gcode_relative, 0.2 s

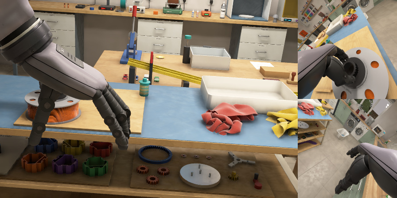R 486 -386 320, 0 0 -100, 100 0 0, 96, tips 15 -12 123, 26 105 124, 5 106 125, -16 106 122, -40 102 103. L 443 439 102, -1 1 -100, -99 -12 1, 47, tips 15 -14 125, 23 -76 125, 5 -76 125, -12 -42 56, -28 -40 51. Base. Camera 462 -867 557, 24 91 -35, 97 -23 6

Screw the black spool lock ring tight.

T2 G91 G1 X-1.1 Y-0.2 Z-0.9 A0.0 B0.2 C-23.6 S32.2
